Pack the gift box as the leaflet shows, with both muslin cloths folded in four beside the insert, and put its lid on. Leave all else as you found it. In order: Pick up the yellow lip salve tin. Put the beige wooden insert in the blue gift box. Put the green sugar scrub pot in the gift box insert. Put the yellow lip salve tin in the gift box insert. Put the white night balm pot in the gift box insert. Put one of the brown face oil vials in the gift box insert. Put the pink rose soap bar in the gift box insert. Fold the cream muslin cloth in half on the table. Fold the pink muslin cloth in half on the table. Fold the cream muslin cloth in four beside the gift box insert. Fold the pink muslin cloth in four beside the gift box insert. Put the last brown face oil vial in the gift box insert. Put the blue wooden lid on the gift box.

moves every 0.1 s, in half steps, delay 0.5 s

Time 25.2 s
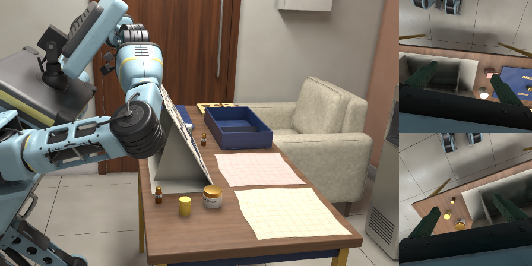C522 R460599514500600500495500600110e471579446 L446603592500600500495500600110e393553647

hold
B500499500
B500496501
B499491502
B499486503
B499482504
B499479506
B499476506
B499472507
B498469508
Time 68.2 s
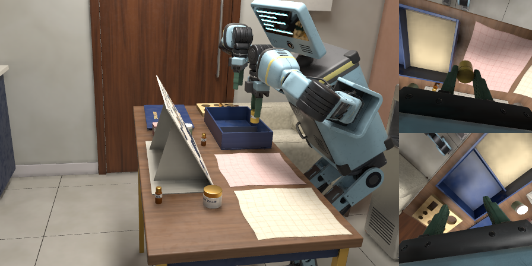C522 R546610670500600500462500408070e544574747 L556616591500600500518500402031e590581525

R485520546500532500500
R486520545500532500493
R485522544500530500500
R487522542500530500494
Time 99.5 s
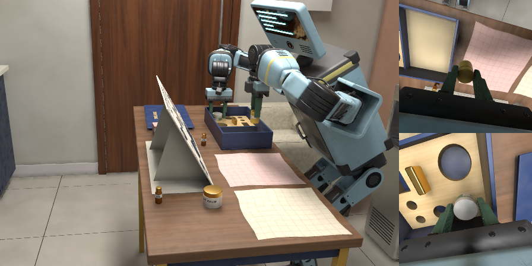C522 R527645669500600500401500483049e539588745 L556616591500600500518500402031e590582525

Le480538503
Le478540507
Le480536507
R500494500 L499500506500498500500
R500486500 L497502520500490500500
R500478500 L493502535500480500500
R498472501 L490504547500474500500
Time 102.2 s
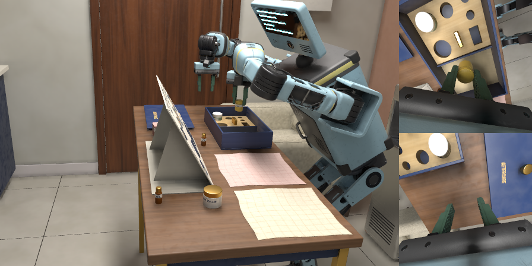C522 R511622704500600500401500483049e552584766 L546621646501600499595499468031e560578570

R468498571 L491508554501468502500
R471498561 L489508553501468502500
R479500545e508496507 L492512546500472500500
R489500523 L493518535500480500500
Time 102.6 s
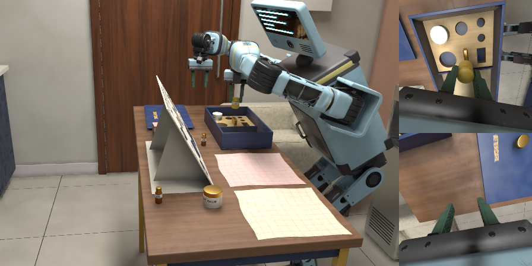C522 R504622718500600499401500483049e557587772 L544622657500600499599500488031e559576583

L497522522501488502500
L497526512
L499528508
L499530506502500499500
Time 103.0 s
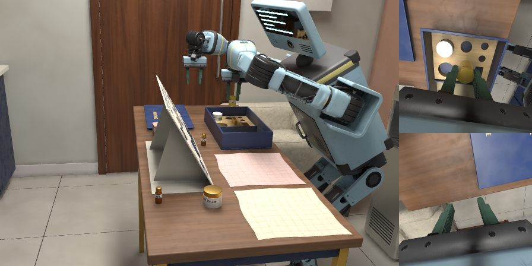C522 R498622732500600499401500483049e559588774 L542624669501600499599500512031e558576594

L500530503
L500532500
L500532500
L500528503
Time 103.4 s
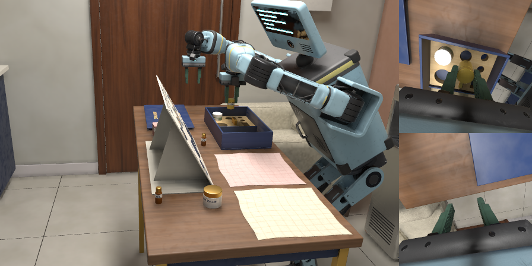C522 R498622732500600500401500483049e559587774 L541630673500600500598500517031e558578597

L500520503
L500510500
L502502499
hold
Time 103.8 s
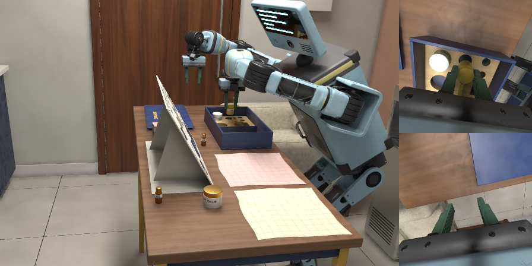C522 R498622732500600500401500483049e559587774 L541637673500600500598500518031e557582597

L500500500
L498500501
L498500504
L498500504
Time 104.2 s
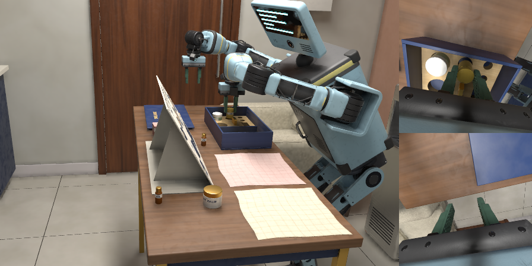C522 R498622732500600500401500483049e559587774 L541639673500600500598500517031e556583597

L498502504
L498504504e498512504
L498506501e497514502
L498506501
L498506501
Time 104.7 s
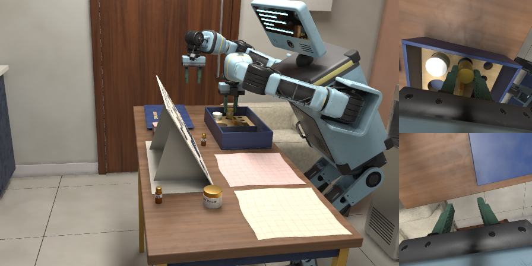C522 R498622732500600500401500483049e559587774 L541639674500600500598500517031e556583598

L501508502
hold
L500502500
hold
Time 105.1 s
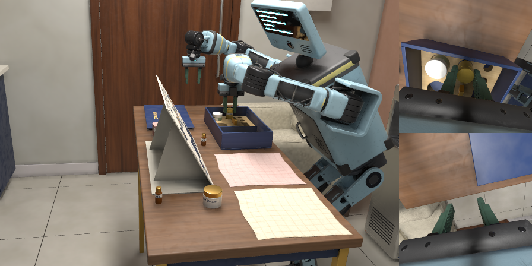C522 R498622732500600500401500483049e559587774 L541640674500600500598500517031e556585598

hold
L500506500
L500514500
L500518500
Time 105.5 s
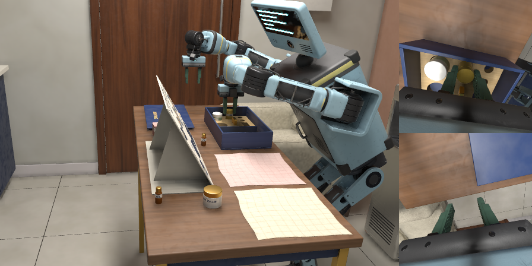C522 R498622732500600500401500483049e559588774 L541641674500600500598500517031e556586598

L500516500
L500512500
L500510500
hold
hold
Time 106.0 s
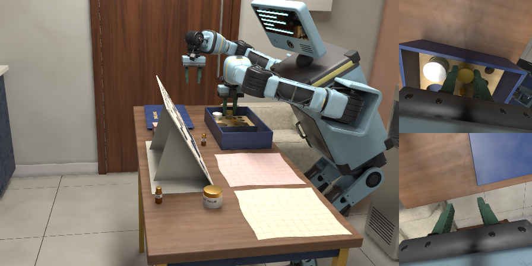C522 R498622732500600500401500483049e559588774 L541643674500600500598499517031e556587598

L499504498500500500515
L499502498500500500507
L500500500
hold
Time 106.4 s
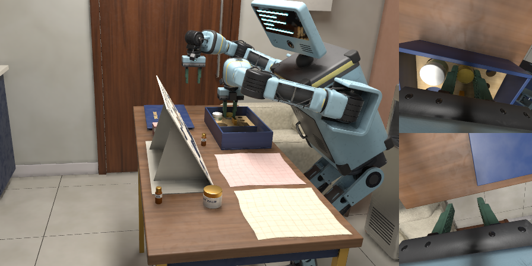C522 R498622732500600500401500483049e559588774 L541645674500600500598500517031e556588598

hold
hold
hold
hold
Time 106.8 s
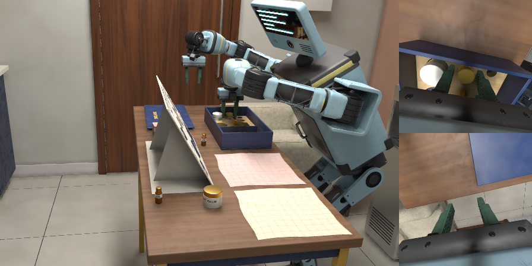C522 R498622732500600500401500483049e559588774 L541645674500600500598500517038e555588598

L500490500
L500480500
L500470500
L500464500
L499456496
L500450493e503484498
L499444488e504484495
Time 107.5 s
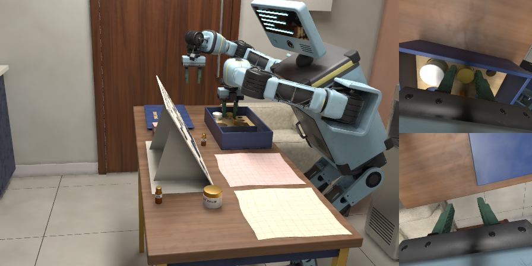C522 R498622732500600500401500483049e559588774 L541643674500600500598500517038e556587598

L500444480499500498504
L499454461
L497468442500502500500
L499484421
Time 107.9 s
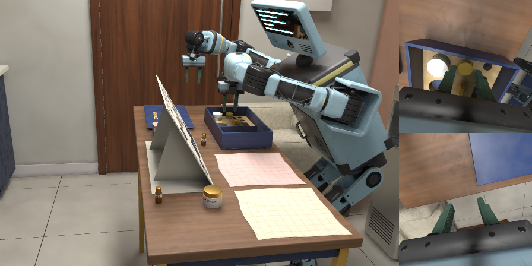C522 R498622732500600500401500483049e559588774 L541635674500600500598500517038e557583598

L497492405500502500503
L497498398500504500500
L499500398500504500503
L499500398499504498500
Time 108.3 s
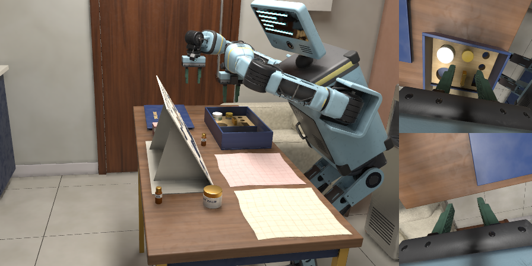C522 R498622732500600500401500483049e559588774 L540625667501600500598499517042e557579591

L498500400
L498502400499504498500
L498502397498504501505e538508414
L498500397498504501500e544506418
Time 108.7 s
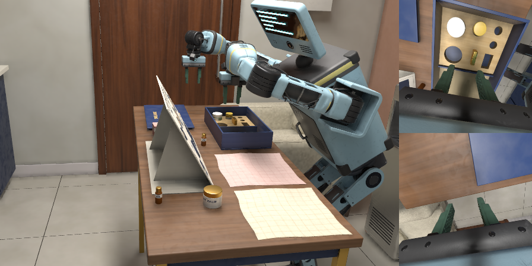C522 R498622732500600500401500483049e559588774 L540623644500600501599500514048e559581570

L498498400499504498503e546510424
L498500400
L498502397499502498503
L498500397500504500500
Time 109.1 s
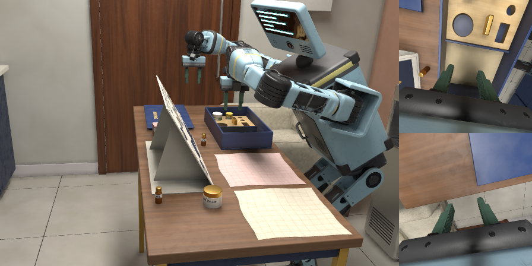C522 R498622732500600500401500483049e559588774 L539623625500600500599500512053e566583551

L498500400500504500500
L496500401
L496500401498504501505e555510454
L498500400e555508459
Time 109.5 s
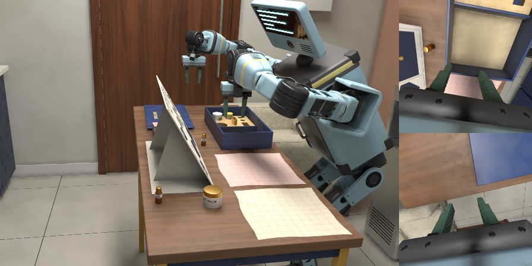C522 R498622732500600500401500483049e559588774 L539623600501600500600499509059e577587535

L499498401500504500503e551510465
L498498400e549512469
L498500397499504498503e547510473
L499504398e543508478
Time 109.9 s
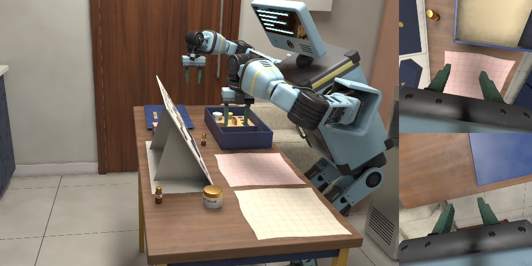C522 R498622732500600500401500483049e559588774 L538623580500600501600500507064e589590523

L496500401498502501503
L493500400498504501500
L490502403
L484508412500502500500
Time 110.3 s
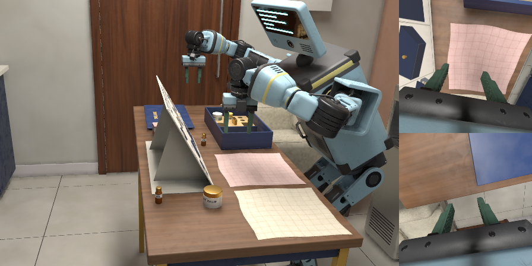C522 R498622732500600500401500483049e559588774 L538623555501600501600499504070e600592516

L480510423
L476512433
L471516441497500500504
L469518445
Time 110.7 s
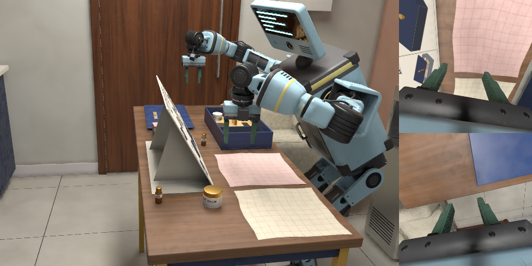C522 R498622732500600500401500483049e559588774 L537623536500600500600500501073e606594513

L466518448498500501497
L465518449
L462520449
L462520449
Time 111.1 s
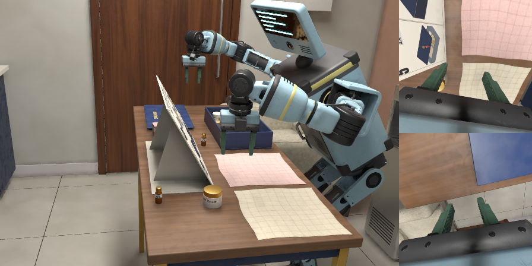C522 R498622732500600500401500483049e559588774 L533625520501600501600499501073e605595514

L463518450
L467516455
L474514465
L485508479
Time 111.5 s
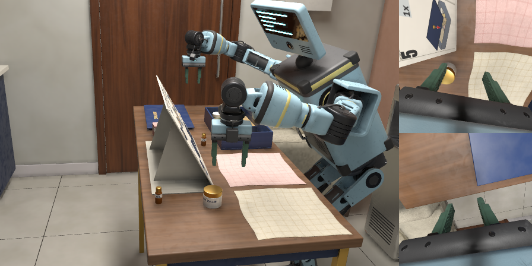C522 R498622732500600500401500483049e559588774 L525630508501600500600499501074e598595517

hold
hold
hold
L498508501
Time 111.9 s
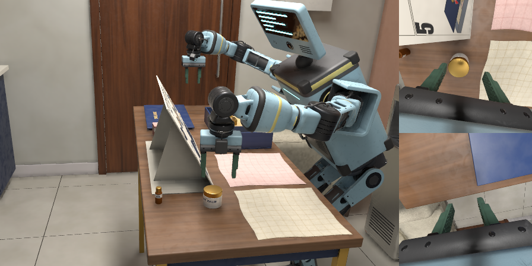C522 R498622732500600500401500483049e559588774 L518633498501600500600499501074e588595523

L498514501
L498520501
L498522501
L498526501
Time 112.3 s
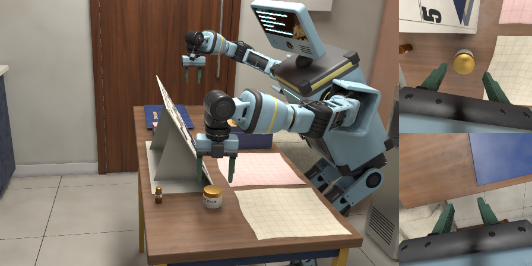C522 R498622732500600500401500483049e559588774 L517634496500600500600500501074e587595524

L498526501
L498524501
L498524501
L498522501
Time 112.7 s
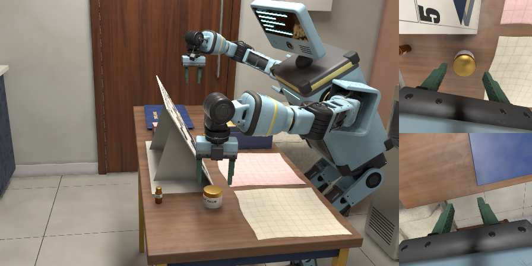C522 R498622732500600500401500483049e559588774 L517637497500600500600500501074e588597523

L498518501
L500510500
L500504500
hold
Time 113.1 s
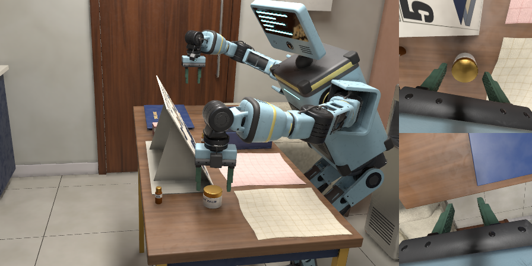C522 R498622732500600500401500483049e559588774 L516643497500600500600500501074e588599523

hold
L500500500500500500460
L500500500500500500460
L500500500500500500460
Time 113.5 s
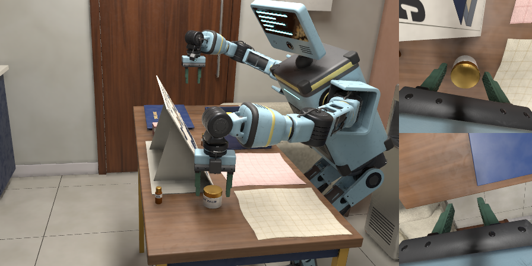C522 R498622732500600500401500483049e559588774 L516646497500600500600500501074e588600522

L500500500500500500460
L500500500500500500490
L500500500500500500490
L500500500500500500490
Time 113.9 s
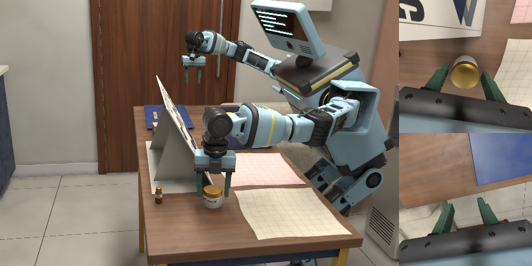C522 R498622732500600500401500483049e559588774 L516646497500600500600500501053e588600522

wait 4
L500494500
L500488500
L504474502
L510464503e511478494
L515454504
L519450506
L523452518500502500500
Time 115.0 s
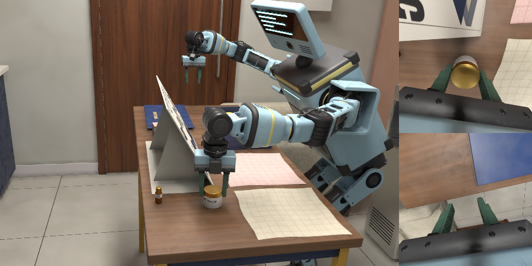C522 R498622732500600500401500483049e559588774 L516645497500600500600500501053e588600522

L528456531500504500500
L537466553502508499500
L540474570502512499500
L545478581502512499500
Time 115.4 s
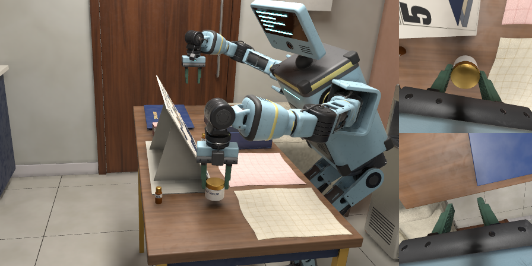C522 R498622732500600500401500483049e559588774 L519637498500600500600500501053e591596521

L546480583502512499500
L543482585502514499500
L537484587502514499500
L527488590502514499500
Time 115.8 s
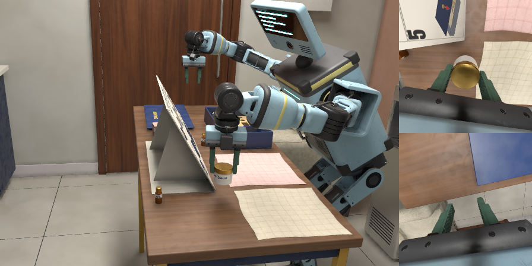C522 R498622732500600500401500483049e559588774 L525629506500600500600500496053e600594516

L518494594502514499500
L508498598502516499500e482490509
L500500600500518500500
L493500602500518500500
